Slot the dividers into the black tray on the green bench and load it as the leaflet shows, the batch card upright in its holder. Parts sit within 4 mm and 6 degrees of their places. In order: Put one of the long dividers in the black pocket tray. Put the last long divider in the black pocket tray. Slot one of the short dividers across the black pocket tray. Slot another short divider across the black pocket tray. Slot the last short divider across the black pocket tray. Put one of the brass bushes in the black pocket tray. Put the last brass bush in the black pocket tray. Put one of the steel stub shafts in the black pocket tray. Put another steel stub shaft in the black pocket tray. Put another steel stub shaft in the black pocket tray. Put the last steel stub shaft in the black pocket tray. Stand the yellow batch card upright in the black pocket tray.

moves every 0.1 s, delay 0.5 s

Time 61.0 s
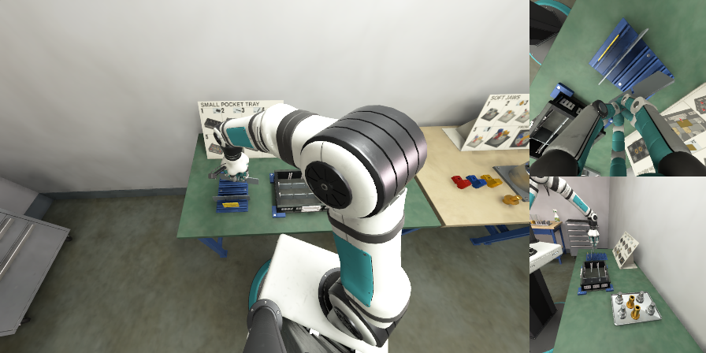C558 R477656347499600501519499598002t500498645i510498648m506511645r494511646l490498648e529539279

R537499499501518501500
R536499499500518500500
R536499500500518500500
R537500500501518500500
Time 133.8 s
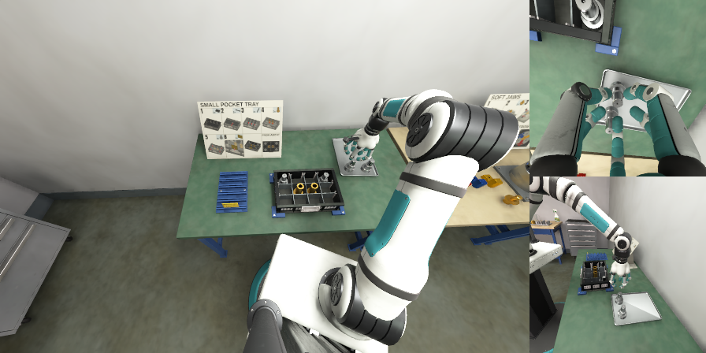C558 R611664385498600501566500575040t500472647i527491646m517523646r484522646l473491647e580553301

hold
hold
hold
hold
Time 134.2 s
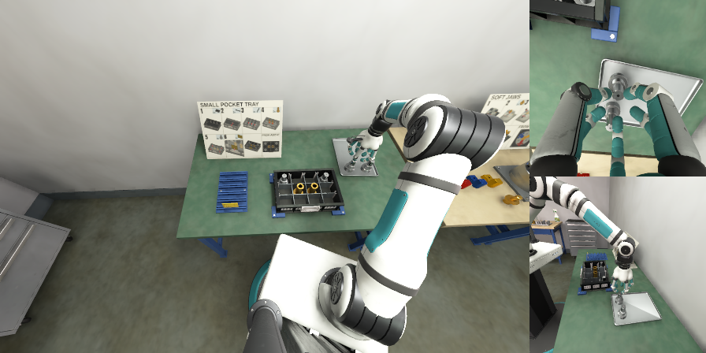C558 R617668387500600500569500572040t500472647i527491646m517523646r484522646l473491647e582557304

R501506499
R501512499500501499500
R501515498
R500516499
R500515499
R500513499
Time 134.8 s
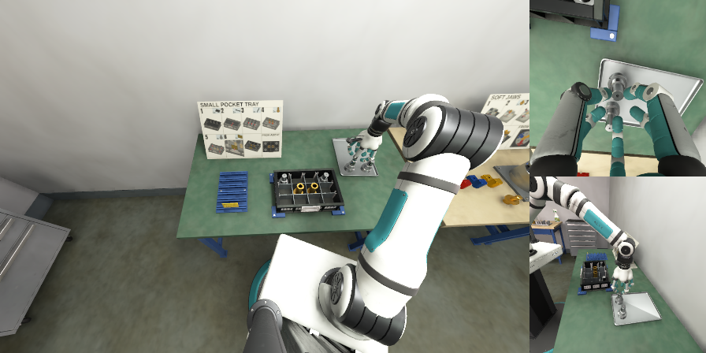C558 R617668387500600500569500573040t500472647i527491646m517523646r484522646l473491647e582557304

R501508499
R501504498
hold
hold
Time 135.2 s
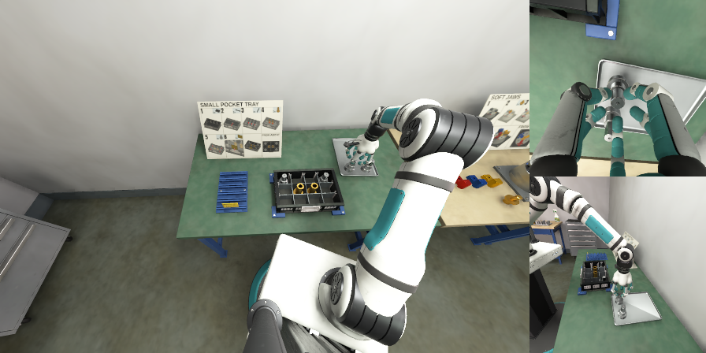C558 R617676387501600500570500572040t500472647i527491646m517523646r484522646l473491647e583559306

R500499499
hold
Rt500502500i499500500m499499500r500500501l502500500
Rt500506500i496502500m497496500r502497501l505501500
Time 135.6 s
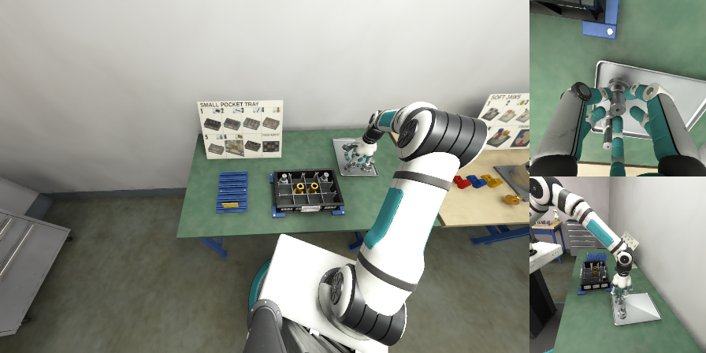C558 R617679387501600500569500572040t500472647i527491646m517523646r484522646l473491647e584561307

Rt500509500i492503500m495494500r505494500l508502500
Rt500510500i490503500m494492500r506491500l510503500
Rt500506500i490503500m494492500
Rt500501500i495502500m497496500r503495500l505502500
Rt500503499i498501499m499498499r502498499l502501499
Rt500510495i490503494m494491494r507491494l510504494
Rt500516491i481506488m489484488r512484488l518506488
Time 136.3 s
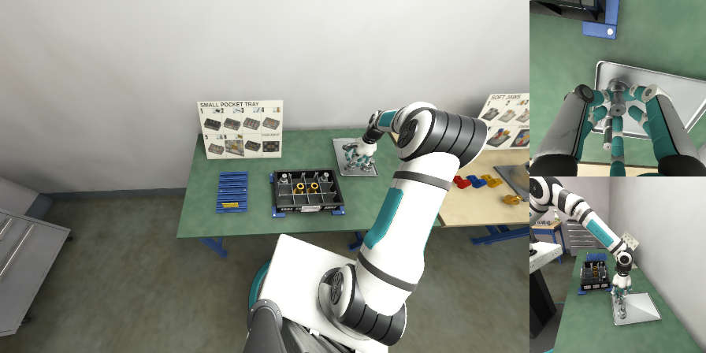C558 R617679387501600500569500572032t500478647i523493647m514520647r485520647l477492647e584561307

Rt500516491i480506487m488483487r513483487l520506487
Rt500513493i484505490m490486490r510486490l516505491
Rl515505491
hold
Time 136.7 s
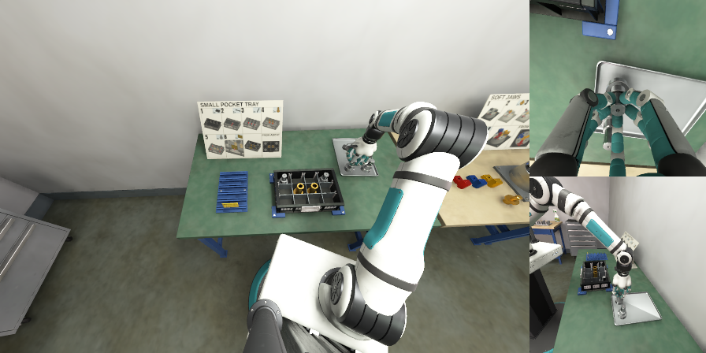C558 R617679387501600500569500572021t500482647i518494647m511515647r489515648l483494647e584561307

hold
R501488499
R501475499
R500459499t500514492i482506489m489484489r512485488l518505489
R499448498t500516491i480506487m488483487r513483487l520506488
R494444495500499501500t500518490i477507485m486481485r514481485l522506486
R486449491
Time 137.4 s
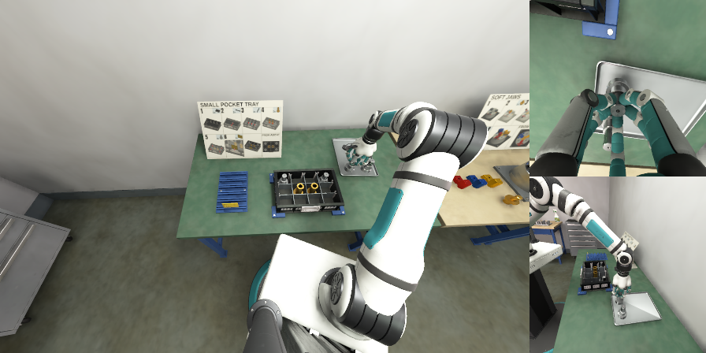C558 R617679386500600500570500572018t500483647i517495646m510514646r490514647l484495646e584561307

R473465483500498501500
R461481476500497500500
R455492472500497500500
R454497472500497500500
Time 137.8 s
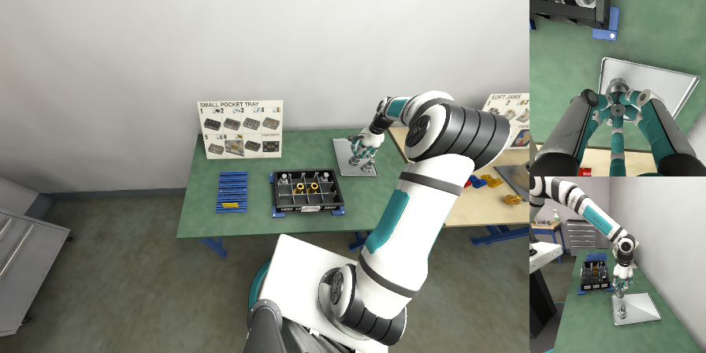C558 R616661386501600500569499572018t500483647i516495646m510514646r490514646l484495646e581555302

R454500472
R454499472500498501500
R454499471500497501500
R454499471499497501500
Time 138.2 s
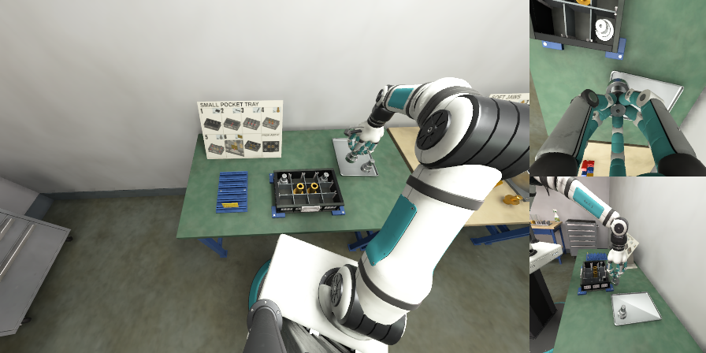C558 R603649378500600501567499575018t500484647i516495646m510514646r490514646l484495646e574544292

R454499471499497501500
R455498472500497501500
R455498472500497500500
R454499471500497500500
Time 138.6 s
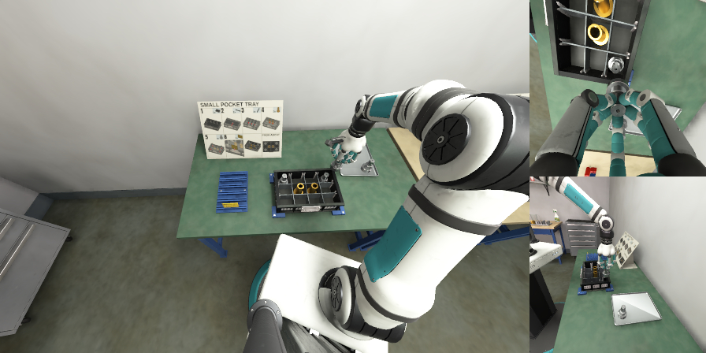C558 R582650366500600501564499577018t500484647i516495646m510514646r490514646l484495646e566536281

R454500471500498501500
R455500472500498501500
R458501474499497501500
R462503477499497501500
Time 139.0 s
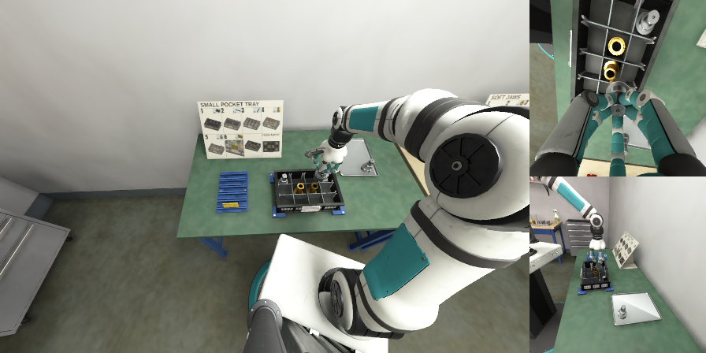C558 R562651354500600501560499580018t500484647i516495646m510514646r490514646l484495646e559531270

R470506481
R477508485500499501500
R486508490
R493507495
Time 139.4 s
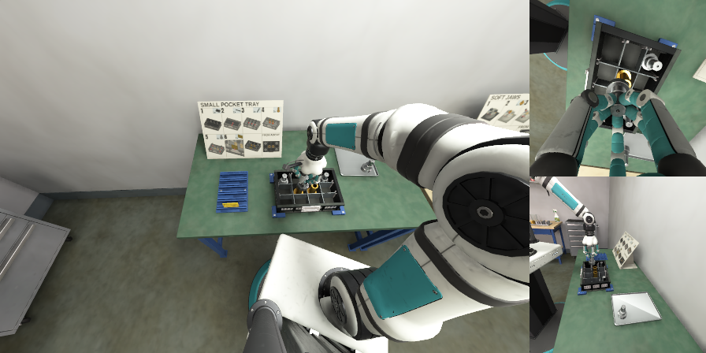C558 R542652342500600501557499582018t500484647i516495646m510514646r490514646l484495646e555529261

R498504498
R500501499
hold
Rm487480485
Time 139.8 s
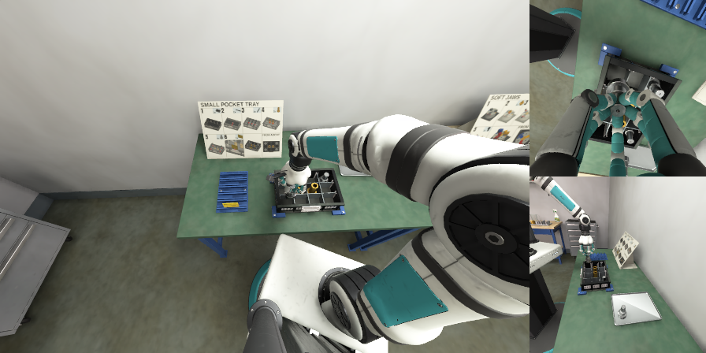C558 R529656335500600500555500584018t500484647i516495646m510514646r490514646l484495646e553528259

hold
hold
hold
hold
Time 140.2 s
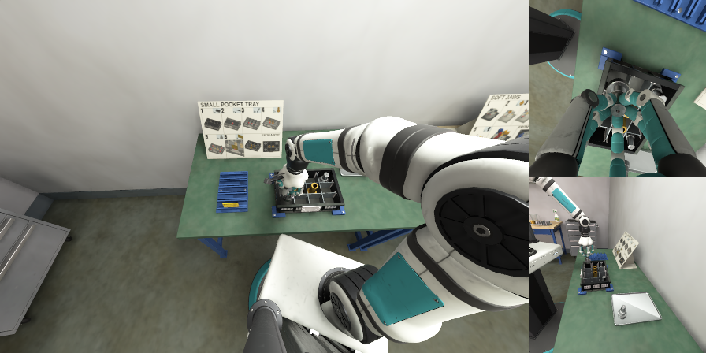C558 R528658334500600500555500584018t500484647i516495646m510514646r490514646l484495646e552529260

hold
R501502498499500501500
R501507498
R501510498499500501500
R501511499
R501512499
R500513498t500518489i477506485l521505487
R500513499
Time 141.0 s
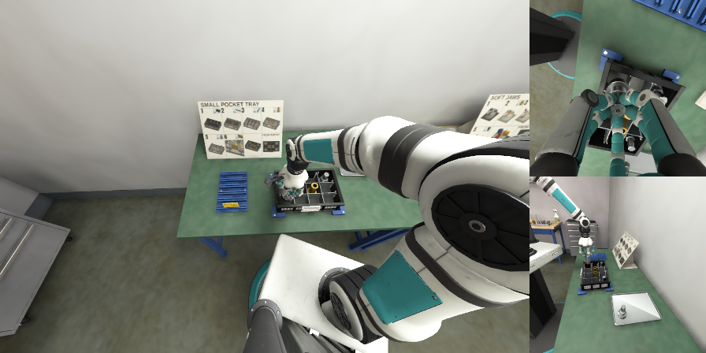C558 R528660334499600499555501584018t500484647i516495646m510514646r490514646l484495646e552529261

R501515499
R501516499
R501517498
R501514498
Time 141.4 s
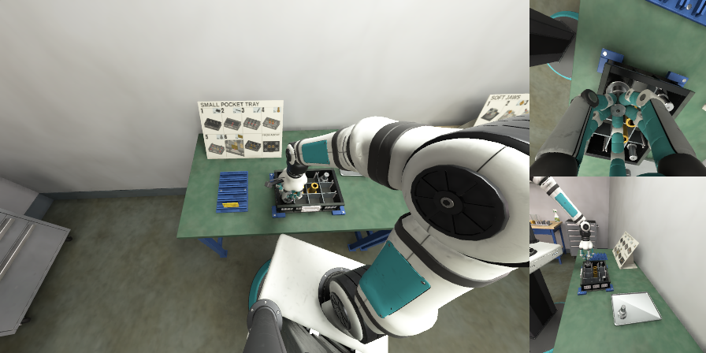C558 R528666334498600498555502584018t500483647i516495646m510514646r490514646l484495646e550530266

R501511498
R500507499
R500503499
R501500499
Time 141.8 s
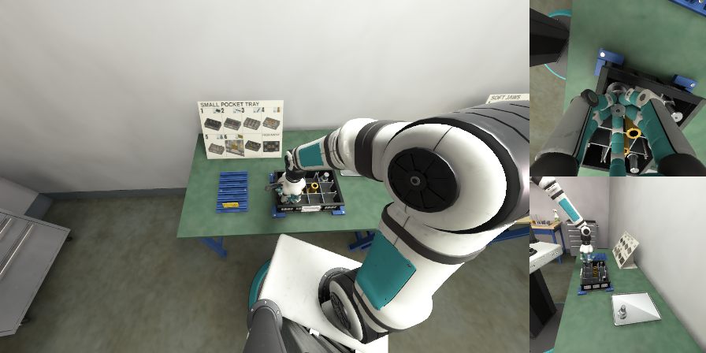C558 R528674334498600498555502584018t500483647i516495646m510514646r490514646l484495646e548532272

hold
hold
hold
R500501499t500509495i488504493m493490493r507490493l511502494
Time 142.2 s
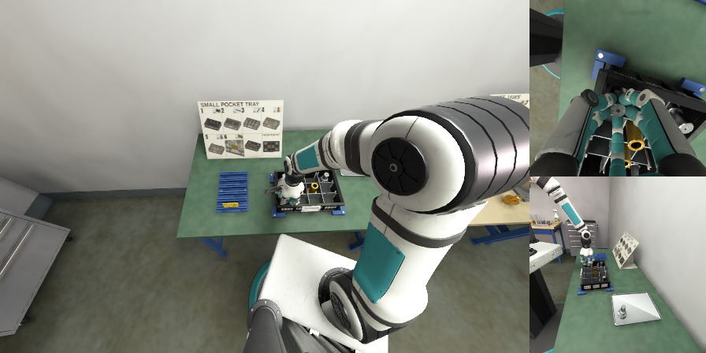C558 R528679334498600498555502584018t500483647i516494646m510514646r490513646l484495646e547534277

Rt500501500i499500500m500499500r500499500l501500500
R501500499t500499500i501500500m500501500r500501500l499500500
R501500499r500501500
Rt500500499i500500499m500500499l500500499
R501499499t500499499i501500499m501501499r499501499l499500499
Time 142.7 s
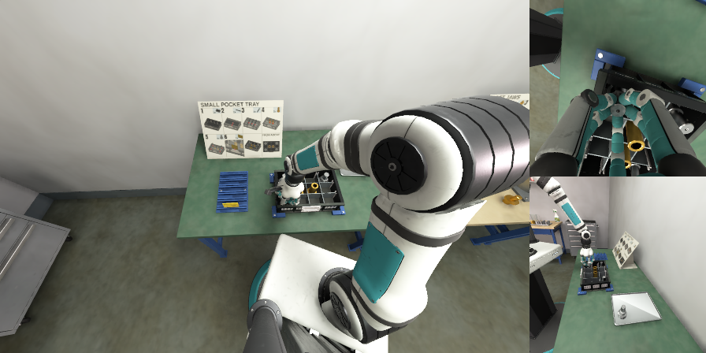C558 R528679334498600498555502584018t500483647i516494646m510514646r490513646l484495646e547534277

R501497499t500495500i504499500m503504500r497504500l496499500
R501495499t500491499i509497500m506508500r495507500l491497500
R501488498m505507500
R502479499t500496500i505499500m502504500
R508468503
R518463507500502500500
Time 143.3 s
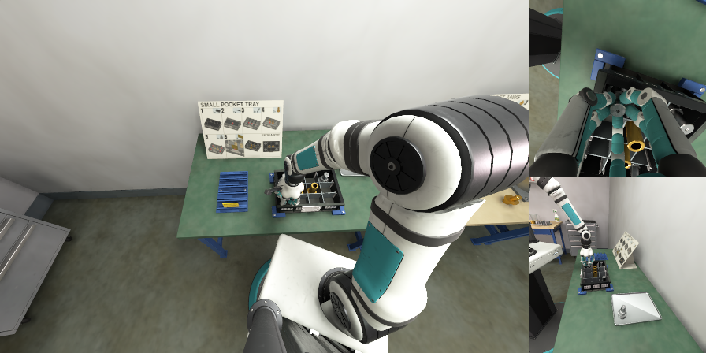C558 R528679334498600498555502584022t500481647i519494646m512516646r489515646l482494646e547534277

R531472513500504500500
R541484519500505500500
R546493522500505499500
R548498521500505499500
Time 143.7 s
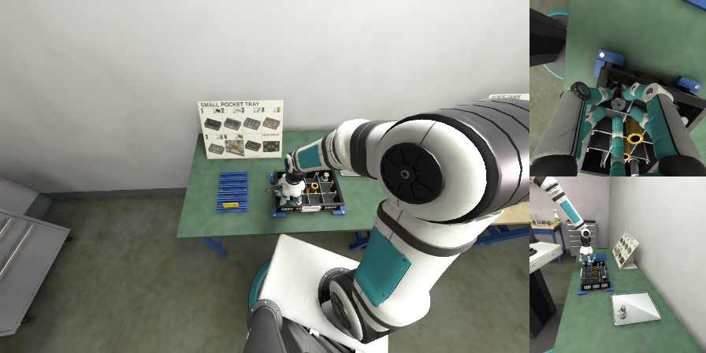C558 R528674334498600499555502584039t500472646i527491646m517522646r484522646l474491646e548533273

R548500521500506499500
R548500521500506499500
R548500521500506499500
R548499521501506499500
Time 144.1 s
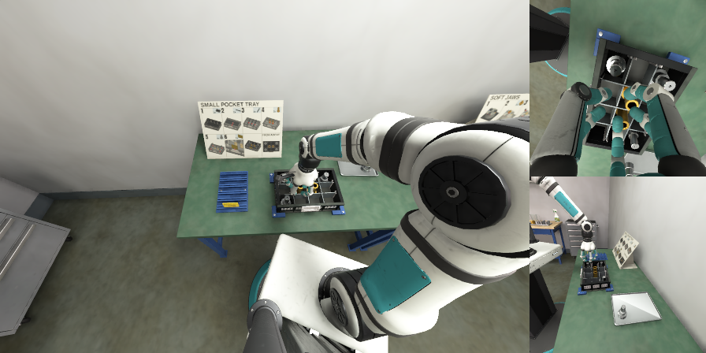C558 R540663340498600499559502581040t500472647i527492646m516523646r484522646l473491646e554530267

R547499521501505499500
R547499521500505499500
R548500521500506499500
R548500521501506499500
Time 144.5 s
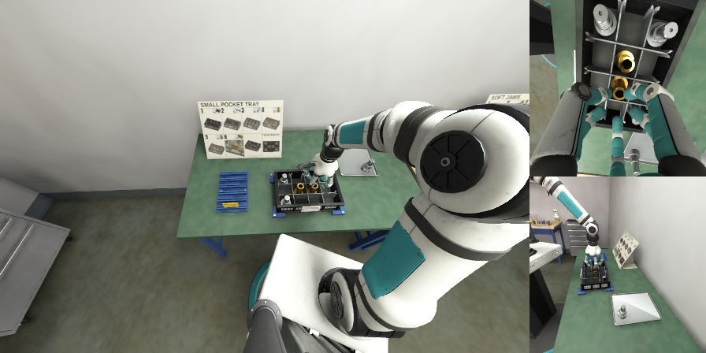C558 R561662349498600499566502575040t500472647i527492646m516523646r484522646l473491646e559532274

R547499520501506499500
R547499520500505499500
R548499521500505499500
R548499521501506499500
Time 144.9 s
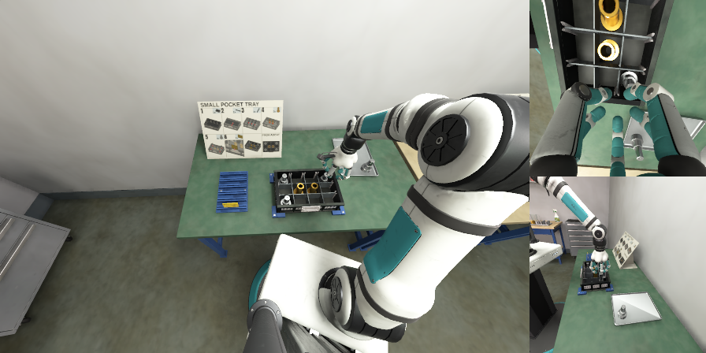C558 R582662359498600499572502570040t500472647i527492646m516523646r484522646l473491646e566536282

R547500520501506499500
R546501520501505499500
R542502519501505499500
R538504516501505499500
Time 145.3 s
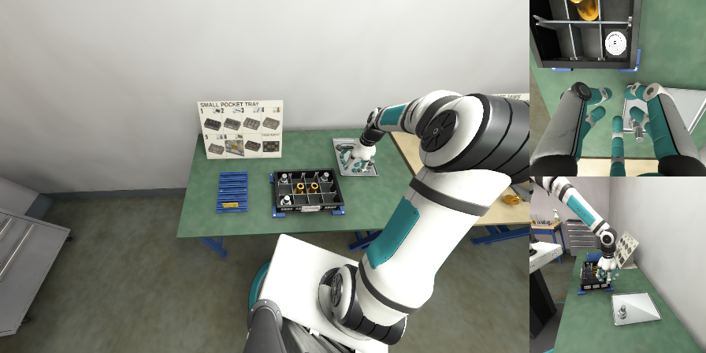C558 R603662369499600499578502563040t500472647i527492646m516523646r484522646l473491646e574543290

R531506513500504499500
R523508510500503499500
R514508506
R507507502
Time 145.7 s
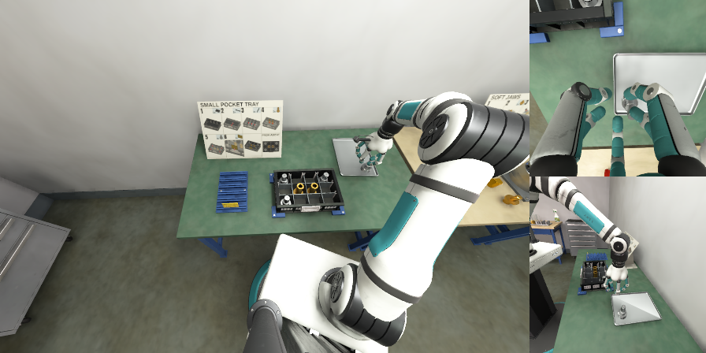C558 R623663379499600499583501556040t500472647i527492646m516523646r484522646l473491646e584552298

R503505500501500500500
R501503499
hold
hold
